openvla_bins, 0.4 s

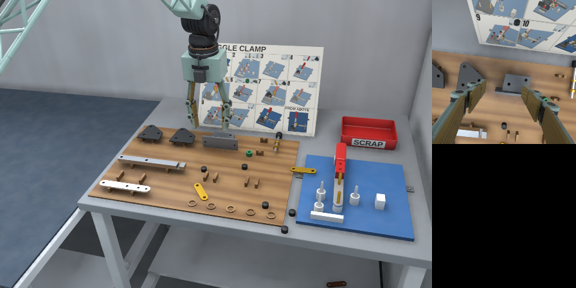R -20 -70 1296, 7 83 55, 95 11 -28, 90. Base. Camera 744, -6 -83 -55

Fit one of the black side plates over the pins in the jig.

77 125 154 128 128 128 130 128 128 128
